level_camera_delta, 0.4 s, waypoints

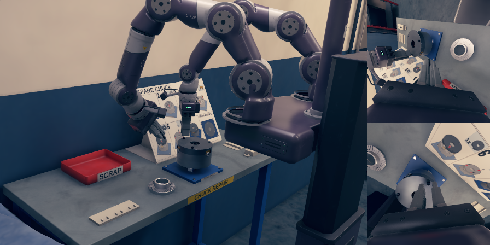R 40 477 1386, 1 100 0, -11 0 99, 20. L -50 425 1203, 47 71 53, -47 71 -53, 4. Base. Camera 616, 2 30 95, 100 -7 0

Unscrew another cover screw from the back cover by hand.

R497509496500511501500 L500500500500500500496
